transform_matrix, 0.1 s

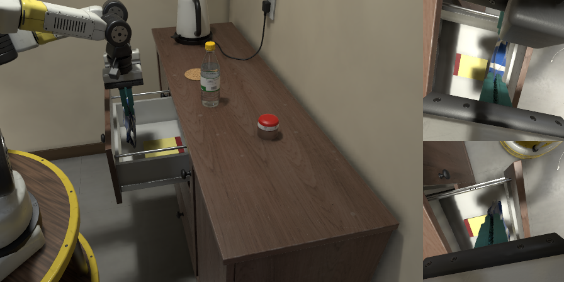R 626 42 264, 3 0 -100, -70 71 -2, 4. L 699 110 267, -10 -12 -99, -70 71 -1, 4. Camera -87 -698 884, 68 42 -60, 52 -85 0
right matrix: -0.711 -0.703 0.034 0.626 -0.703 0.711 0.003 0.042 -0.026 -0.022 -0.999 0.264; gripper: 0.004
left matrix: -0.708 -0.699 -0.097 0.699 -0.690 0.715 -0.116 0.110 0.150 -0.015 -0.989 0.267; gripper: 0.004

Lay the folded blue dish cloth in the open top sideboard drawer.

right matrix: -0.710 -0.704 0.028 0.622 -0.704 0.710 0.008 0.052 -0.025 -0.014 -1.000 0.225; gripper: 0.000
left matrix: -0.708 -0.699 -0.103 0.694 -0.690 0.715 -0.109 0.123 0.150 -0.006 -0.989 0.228; gripper: 0.000
